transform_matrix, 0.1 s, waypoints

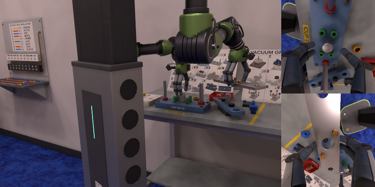R 444 -139 165, -1 1 -100, -97 24 1, 51, tips 0 -35 145, 12 34 146, -12 34 146. L 415 144 94, 1 0 -100, 96 29 0, 65, tips 0 42 146, 12 -40 147, -12 -41 147. Base. Camera -558 -728 387, 61 76 -23, 77 -63 -5
right matrix: -0.244 -0.970 -0.012 0.444 -0.970 0.244 0.006 -0.139 -0.003 0.013 -1.000 0.165; gripper: 0.051; thumb: 0.000 -0.035 0.145; index: 0.012 0.034 0.146; middle: -0.012 0.034 0.146
left matrix: -0.294 0.956 0.005 0.415 0.956 0.294 -0.002 0.144 -0.004 0.005 -1.000 0.094; gripper: 0.065; thumb: 0.000 0.042 0.146; index: 0.012 -0.040 0.147; middle: -0.012 -0.041 0.147
base: 0.000 0.000 0.000

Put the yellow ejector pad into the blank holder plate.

right matrix: -0.034 -0.999 -0.019 0.445 -0.999 0.034 -0.005 -0.064 0.006 0.018 -1.000 0.177; gripper: 0.036; thumb: 0.000 0.006 0.130; index: 0.012 -0.002 0.133; middle: -0.012 -0.001 0.135
left matrix: -0.302 0.953 0.001 0.409 0.953 0.302 0.002 0.162 0.002 0.002 -1.000 0.167; gripper: 0.101; thumb: 0.000 0.063 0.146; index: 0.012 -0.061 0.147; middle: -0.012 -0.061 0.147
